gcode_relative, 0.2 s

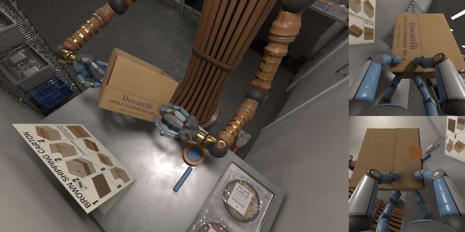R 649 -315 1064, -3 100 1, 5 1 -100, 61, tips 0 -40 178, 42 -2 179, -1 41 179, -40 2 179. L 636 31 1062, 4 -100 -1, -4 -1 100, 59, tips 0 39 178, 39 3 178, -3 -40 178, -41 -2 178. Base. Camera 904 208 1700, -41 -18 -89, -56 82 9

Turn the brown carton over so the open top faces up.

T1 G91 G1 X-1.0 Y-0.1 Z-22.2 A-0.5 B16.0 C-0.3 S45.3
T2 G91 G1 X-2.2 Y0.0 Z-21.4 A-0.9 B15.7 C-0.1 S43.9
